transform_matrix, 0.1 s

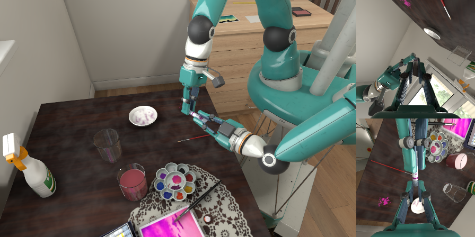R 462 -321 157, 30 7 -95, 93 -24 28, 11. L 477 -267 158, -21 -97 -14, 87 -11 -49, 12. Camera 906 -63 640, -58 -39 -72, -57 82 1
right matrix: 0.206 0.930 0.304 0.462 0.968 -0.239 0.075 -0.321 0.142 0.279 -0.950 0.157; gripper: 0.011
left matrix: -0.457 0.865 -0.207 0.477 0.222 -0.114 -0.968 -0.267 -0.862 -0.488 -0.140 0.158; gripper: 0.012

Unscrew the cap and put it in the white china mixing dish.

right matrix: 0.206 0.930 0.306 0.462 0.968 -0.239 0.074 -0.322 0.142 0.281 -0.949 0.158; gripper: 0.000
left matrix: -0.794 0.570 -0.210 0.477 0.251 -0.006 -0.968 -0.267 -0.553 -0.822 -0.138 0.158; gripper: 0.011
